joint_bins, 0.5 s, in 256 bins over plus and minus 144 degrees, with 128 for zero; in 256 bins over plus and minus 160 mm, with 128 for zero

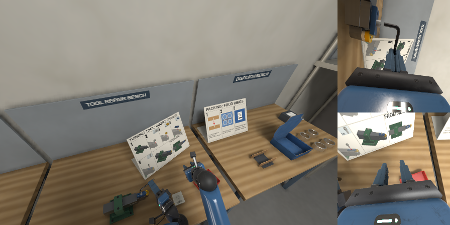R joints -17 -8 126 0 -74 166, 503 -90 177, 67 20 -72, 44 -88 17, 34. L joints -55 -5 84 -89 -98 11, 423 113 126, 73 68 1, -1 0 100, 6. Torso joints 771. Base. Camera 116 4 860, 79 4 -62, 5 -100 0

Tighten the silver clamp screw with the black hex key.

128 128 128 128 128 128 92 128 129 127 129 128 129 0 128 128 128 128
